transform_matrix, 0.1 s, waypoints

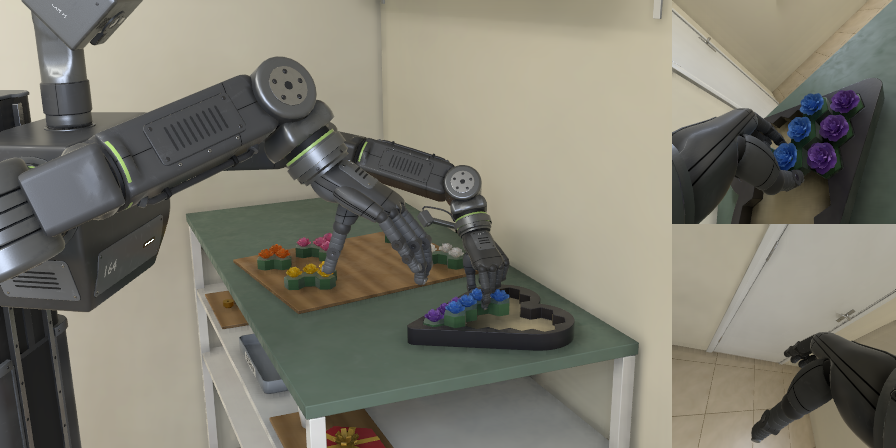R 524 -218 308, 0 0 -100, 100 0 0, 81, tips 13 -10 103, 18 89 104, 3 89 105, -11 90 102, -24 88 86. L 584 363 50, -1 0 -100, -53 85 0, 18, tips 13 -18 104, 13 -59 105, 5 -38 53, -9 -36 47, -18 -35 43. Base. Camera 699 -1039 603, -24 93 -28, 97 24 -4
right matrix: -0.001 1.000 -0.002 0.524 1.000 0.001 -0.001 -0.218 -0.001 -0.002 -1.000 0.308; gripper: 0.081; thumb: 0.013 -0.010 0.103; index: 0.018 0.089 0.104; middle: 0.003 0.089 0.105; ring: -0.011 0.090 0.102; little: -0.024 0.088 0.086
left matrix: -0.845 -0.534 -0.013 0.584 -0.534 0.846 -0.005 0.363 0.014 0.003 -1.000 0.050; gripper: 0.018; thumb: 0.013 -0.018 0.104; index: 0.013 -0.059 0.105; middle: 0.005 -0.038 0.053; ring: -0.009 -0.036 0.047; little: -0.018 -0.035 0.043
base: 0.000 0.000 0.000

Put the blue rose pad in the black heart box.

right matrix: -0.001 1.000 -0.001 0.524 1.000 0.001 0.000 -0.218 0.000 -0.001 -1.000 0.308
left matrix: -0.845 -0.534 -0.005 0.583 -0.534 0.845 -0.009 0.363 0.009 -0.005 -1.000 0.040; gripper: 0.003; thumb: 0.014 -0.039 0.098; index: 0.016 -0.039 0.099; ring: -0.009 -0.036 0.046; little: -0.018 -0.034 0.044
